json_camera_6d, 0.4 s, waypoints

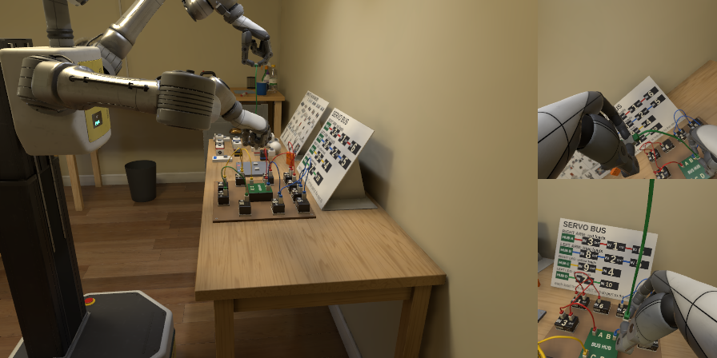R -41 -105 1200, 0 69 73, 100 2 -1, 0, tips 18 41 122, 19 64 123, 7 47 73, -11 44 65. L -41 -353 1176, -2 90 43, -99 3 -12, 0, tips 18 -39 122, 19 -62 122, 7 -48 67, -11 -46 60. Base. Camera 1285, 1 -94 -35
{"right": {"position": [-0.041, -0.105, 1.200], "rotation": [0.022, -0.726, 0.687, 1.000, 0.018, -0.013], "gripper": 0.000, "thumb": [0.018, 0.041, 0.122], "index": [0.019, 0.064, 0.123], "middle": [0.007, 0.047, 0.073], "ring": [-0.011, 0.044, 0.065]}, "left": {"position": [-0.041, -0.353, 1.176], "rotation": [0.123, 0.428, -0.895, -0.992, 0.035, -0.120], "gripper": 0.000, "thumb": [0.018, -0.039, 0.122], "index": [0.019, -0.062, 0.122], "middle": [0.007, -0.048, 0.067], "ring": [-0.011, -0.046, 0.060]}, "base": [0.000, 0.000, 0.000]}

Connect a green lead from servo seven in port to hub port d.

{"right": {"position": [-0.037, -0.117, 1.174], "rotation": [0.022, -0.726, 0.687, 1.000, 0.018, -0.013], "gripper": 0.000, "thumb": [0.021, 0.067, 0.108], "index": [0.024, 0.039, 0.107], "middle": [0.007, 0.048, 0.069], "ring": [-0.011, 0.045, 0.061]}, "left": {"position": [-0.042, -0.343, 1.192], "rotation": [0.124, 0.369, -0.921, -0.992, 0.033, -0.120], "gripper": 0.000, "thumb": [0.020, -0.057, 0.114], "index": [0.022, -0.046, 0.113], "middle": [0.007, -0.048, 0.068], "ring": [-0.011, -0.046, 0.060]}, "base": [0.000, 0.000, 0.000]}
